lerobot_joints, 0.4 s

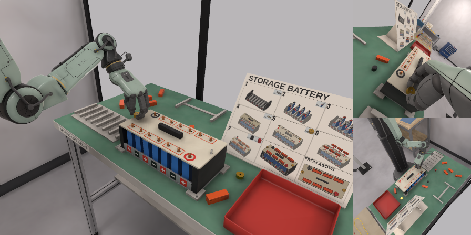R joints -18 7 103 -40 -112 87, 512 8 985, 0 0 -100, 11 -99 0, 17, tips 16 38 148, 31 73 149, 7 76 149, -14 51 68. Torso joints 821. Base. Camera 70 -658 1414, 61 62 -49, 72 -69 2
{"j1.pos": -17.9, "j2.pos": 6.5, "j3.pos": 103.1, "j4.pos": -39.7, "j5.pos": -112.1, "j6.pos": 86.7, "grip.pos": 15, "thumb_x.pos": 16.5, "thumb_y.pos": 37.9, "thumb_z.pos": 147.7, "index_x.pos": 31.5, "index_y.pos": 72.9, "index_z.pos": 149.0, "middle_x.pos": 7.2, "middle_y.pos": 75.8, "middle_z.pos": 148.9, "ring_x.pos": -13.5, "ring_y.pos": 51.4, "ring_z.pos": 67.6, "t1.pos": 821.0, "forward.pos": 0.0, "left.pos": 0.0, "turn_left.pos": 0.0}

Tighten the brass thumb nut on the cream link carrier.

{"j1.pos": -17.8, "j2.pos": 6.6, "j3.pos": 102.9, "j4.pos": -39.7, "j5.pos": -112.4, "j6.pos": 86.6, "grip.pos": 22, "thumb_x.pos": 17.2, "thumb_y.pos": 34.1, "thumb_z.pos": 146.9, "index_x.pos": 31.1, "index_y.pos": 78.2, "index_z.pos": 149.2, "middle_x.pos": 7.7, "middle_y.pos": 79.7, "middle_z.pos": 148.9, "ring_x.pos": -13.5, "ring_y.pos": 51.5, "ring_z.pos": 67.5, "t1.pos": 820.9, "forward.pos": 0.0, "left.pos": 0.0, "turn_left.pos": 0.0}
